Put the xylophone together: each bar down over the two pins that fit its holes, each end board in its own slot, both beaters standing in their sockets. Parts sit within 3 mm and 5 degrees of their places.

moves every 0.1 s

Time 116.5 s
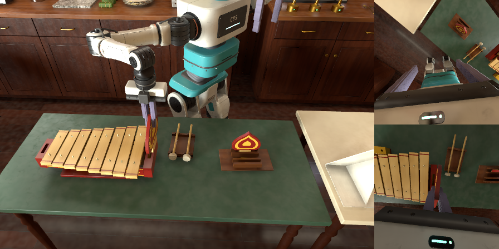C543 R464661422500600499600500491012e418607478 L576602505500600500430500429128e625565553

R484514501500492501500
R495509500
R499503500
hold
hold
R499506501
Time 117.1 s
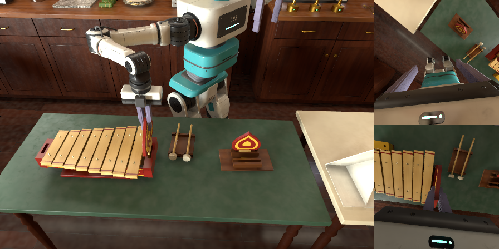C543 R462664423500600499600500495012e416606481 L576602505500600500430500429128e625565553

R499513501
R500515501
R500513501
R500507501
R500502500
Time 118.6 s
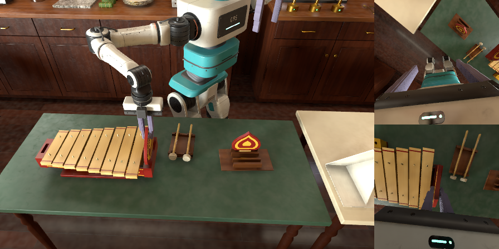C543 R462676423500600499600500495028e416607482 L576602505500600500430500429128e625565553

hold
hold
R500498500
R500488500
R501475500
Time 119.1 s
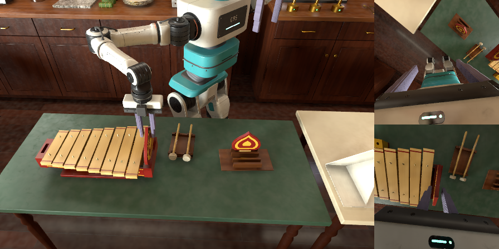C543 R462672423500600499600500495032e416607482 L576602505500600500430500429128e625565553

R502462501
R503455501
R502462501e502492495
R501473500e502488496
R501486500e501491498
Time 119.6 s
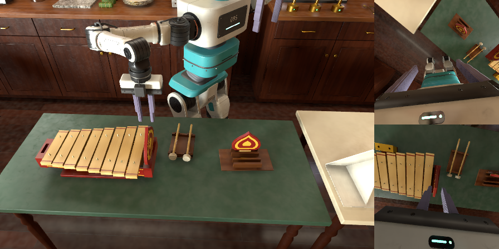C543 R463654423500600498600500495032e417603480 L576602505500600500430500429128e625565553

hold
R500500500
hold
B498500501
B491500510
B477499526
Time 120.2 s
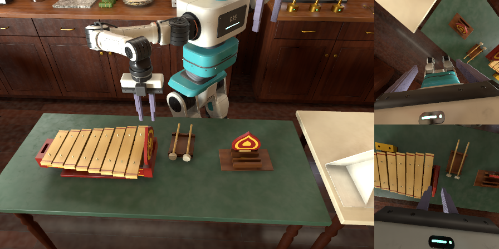C543 R464653423500600499600500496032e417602480 L576602506499600500431500428128e624565555

R500499501 B462499543
L498499503 B450498554
R500499501 B446497559
B448497557
L500500499 B456498549
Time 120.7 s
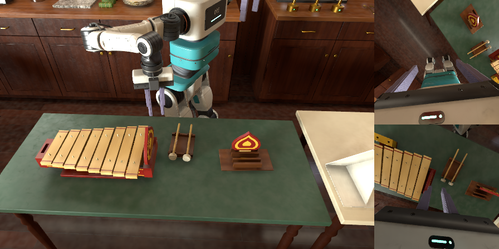C543 R472653431500600499598500518032e415602476 L564602536500600500448500415128e603565591

R500501499 B468499536
B485499518
R500501499 L501501497 B497500498
B502500478
B502500461
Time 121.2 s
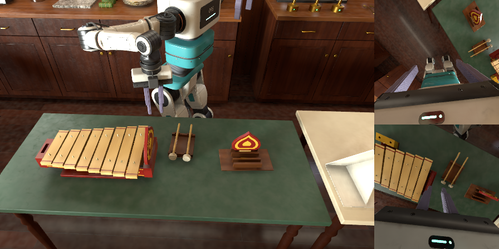C543 R470653433500600499598500520032e411602477 L560602540500600500450500414128e594565599

R497500501 B501500448
R497500500 B499500440
B499500436
B499500439
B500500447
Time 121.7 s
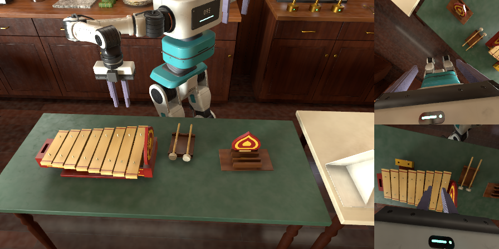C543 R435653444500600499600500496032e390602498 L548602526500600500430500428128e596565576

B500500461
R501500500 B500500477
hold
R502500500
L501500500
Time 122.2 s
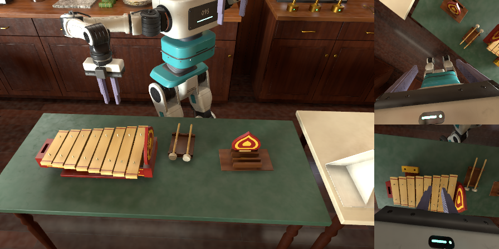C543 R428653447500600499600500490032e384602507 L545602523500600500426500432128e596565568

hold
hold
R505491500500502500500e501493498
R514484500500504500504e504486492
R532487498500510500500e509486479
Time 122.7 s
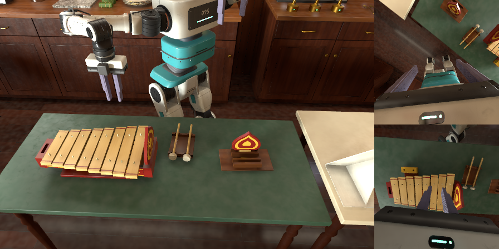C543 R432649447500600499599500485032e385599505 L545602523500600500426500432128e596565569

R548495496500515500500e514493466
R557502495500517500500
R559506495500518500500
R561509495500519499500
R563510493500520499500
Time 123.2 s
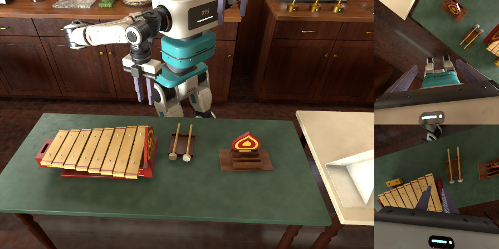C543 R464651445499600499588501453036e398602481 L545602523500600500426500432128e596565569

R563510493500520499500
R564511494500520499500
R563511495499519499500
R562511496499519500504e554514470
R561511496500519500500e552502476
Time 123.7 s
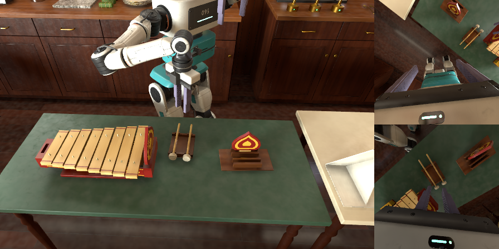C543 R498657442498600500566501424038e427615458 L545602523500600500426500432128e596565569

R560511495499519499500e549497482
R562511495499519499500e550496486
R564511495499519499500e556493489
R565512494499520499500e557497494
R564513494499520499500e560499499
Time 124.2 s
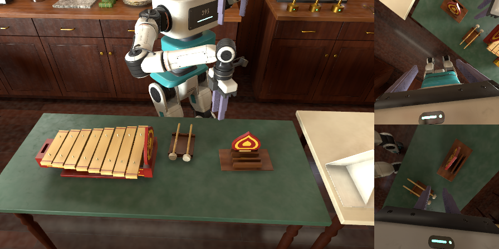C543 R530663440498600500537501407040e458613451 L545602523500600500426500432128e596565569

R563513495499519499500
R561511494499518499500
R555514494499517498500
R547520495499515498500
R531522496499510499500
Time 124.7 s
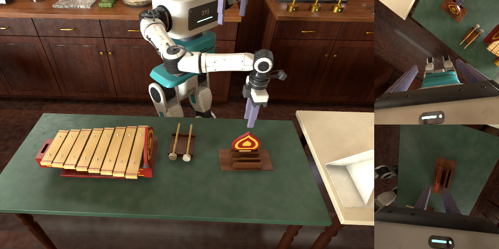C543 R562672438498600501503501400040e489613457 L545602523500600500426500432128e596565569

R515520496499505499500
R505513497
hold
hold
hold
hold
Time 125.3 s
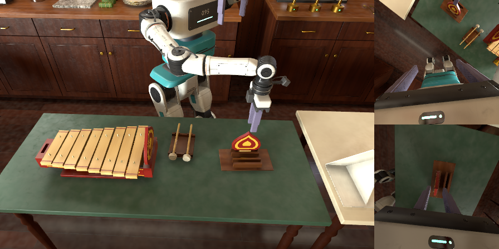C543 R565676437499600500501500400040e493615459 L545602523500600500426500432128e596565569

hold
R500500499
hold
hold
hold
R498511500
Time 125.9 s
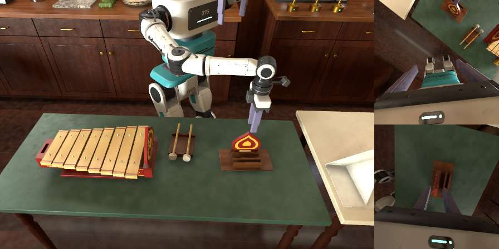C543 R565677437499600500501500400040e493615459 L545602523500600500426500432128e596565569

R496524500
R496535500500501500500
R498538500
R499533501
R499523500
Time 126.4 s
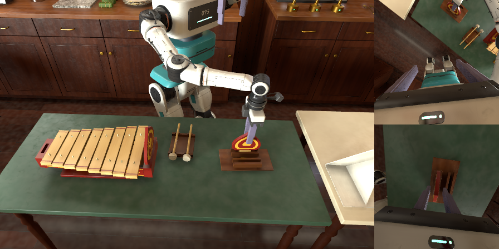C543 R563694437499600500500500400040e491623460 L545602523500600500426500432128e596565569

R499511500
hold
hold
R500500500500500500460
hold
hold
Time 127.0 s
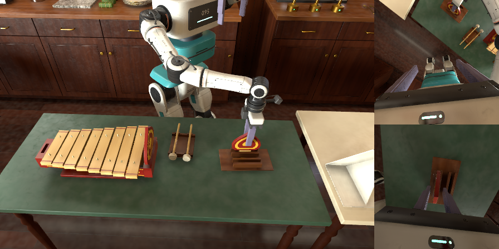C543 R563696437499600500500500400032e491625460 L545602523500600500426500432128e596565569

hold
hold
hold
R500498500
R500489500
R500478500
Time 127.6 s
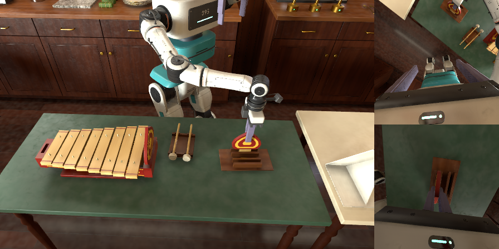C543 R563693437499600500500500400011e491624460 L545602523500600500426500432128e596565569

R500474500
R500477501
R501486501
hold
hold
hold
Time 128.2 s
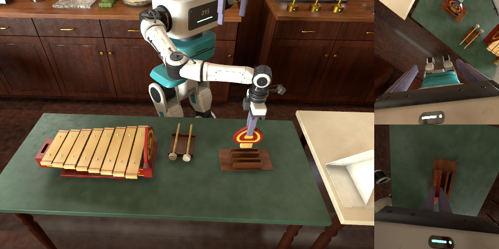C543 R563685438499600500500500400011e491620459 L545602523500600500426500432128e596565569

hold
hold
R500500501
hold
R500500500
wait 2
R500490501
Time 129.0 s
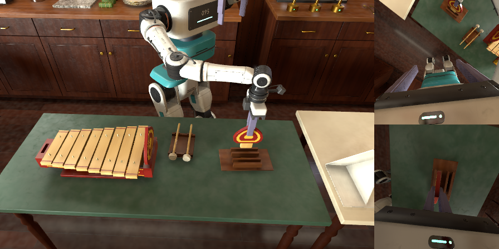C543 R563685438499600500500500400011e491620459 L545602523500600500426500432128e596565569

R500479501
R501467500
R501458500
R502451501
R501449501
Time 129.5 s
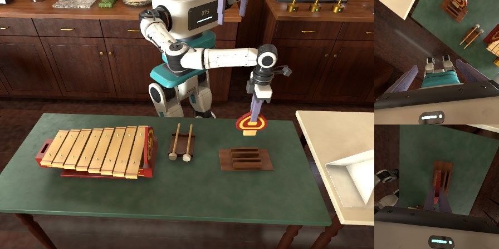C543 R564664438499600500500500400011e492611458 L545602523500600500426500432128e596565569

R500451500
R499456500
R499467500
R499478500
R499489499
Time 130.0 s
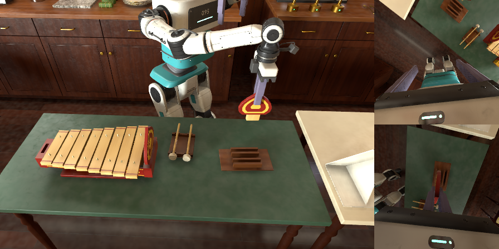C543 R563645438499600500500500400011e494600460 L545602523500600500426500432128e596565569

hold
hold
hold
B500500495
B500500482
B500500464
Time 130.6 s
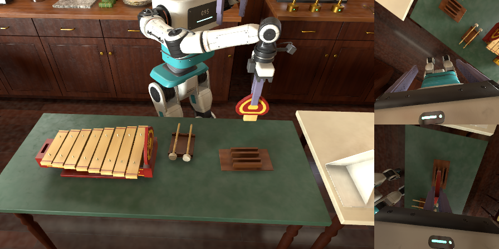C543 R560645437499600500498500400011e492599460 L544602522499600500425500434128e596565566

R498500499 B500500449
L498500499 B500500443
B500500447
B500500459
B500500477
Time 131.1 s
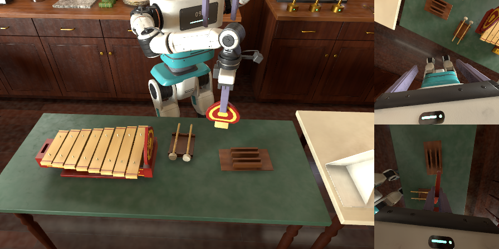C543 R530645426499600501478500402011e469599463 L531602513500600500413500450128e591565547

B501500490
R502500501 L502500501 B506500488
B512500475
R499500498 B518499460
B523499448
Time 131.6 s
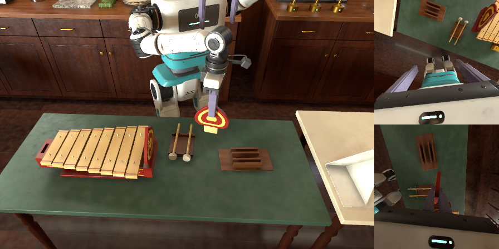C543 R519645418499600500469500405011e462599461 L528602505500600500409500459128e591565535

L498500499 B527499439
R499500500 B530498432
B532498428
B533498426
B533498427
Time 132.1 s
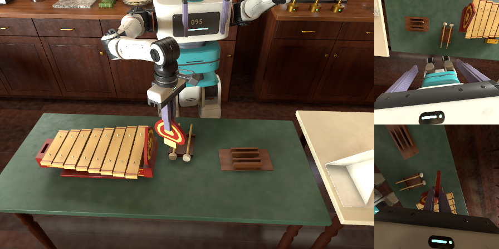C543 R482645402499600501445500417011e439599458 L513602482500600500401500484128e582565497

L500500500 B531498432
B527498438
B523498447
B519499458
R501499500500500501500 B513500471
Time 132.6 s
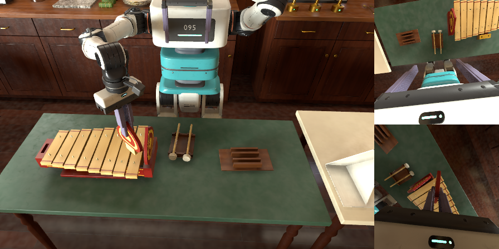C543 R453645396500600501430501429011e419599460 L499602469500600500400500504128e568565466

R502499500 B507500484
R503499501 L502499501
hold
L501500501
hold
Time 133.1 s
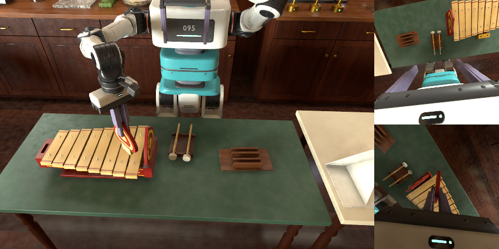C543 R449645396499600501428500431011e418599461 L498602468500600500400500506128e566565463

hold
hold
hold
R489503504500503500500
R476506508500506500500e475500510
R463509513500509500500e465501515
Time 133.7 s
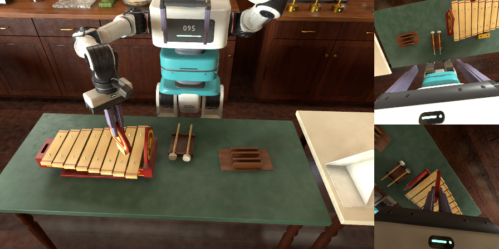C543 R442647398499600501424499435011e413600463 L498602468500600500400500506128e566565463

R454509516500512500500
R446510519500514499500
R442510520501515499500
R440509519501515500500
R440508519501514501500
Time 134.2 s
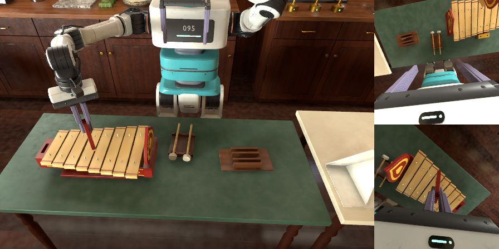C543 R415652407500600501410500455011e391604476 L497602468500600500400500506128e566565463

R440510520500514500500
R441512521500514500500
R441511521500515501500
R440509520500515501500
R440510519500515500500
